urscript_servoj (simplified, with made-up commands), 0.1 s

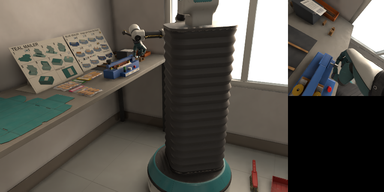R joints -12 29 106 6 -105 136, 279 -449 859, 22 9 -97, -61 -77 -21, 3, tips 18 33 106, 19 58 108, 6 45 62, -10 43 56, -22 41 51. Torso joints 461. Base. Camera 406 1292 1277, -9 -92 -38, -99 11 -5
servoj([-0.2132, 0.5084, 1.8466, 0.1054, -1.8366, 2.3660])
rq_move(247)
set_thumb([0.018, 0.033, 0.106])
set_index([0.019, 0.058, 0.108])
set_middle([0.006, 0.045, 0.062])
set_ring([-0.010, 0.043, 0.056])
set_little([-0.022, 0.041, 0.051])
set_torso([0.461])
set_base([0.000, 0.000, 0.0000])

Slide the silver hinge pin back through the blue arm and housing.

servoj([-0.1903, 0.5117, 1.8180, 0.1073, -1.8288, 2.3546])
rq_move(255)
set_thumb([0.020, 0.048, 0.099])
set_index([0.021, 0.043, 0.099])
set_middle([0.006, 0.045, 0.063])
set_ring([-0.010, 0.042, 0.056])
set_base([0.000, 0.000, -0.0003])
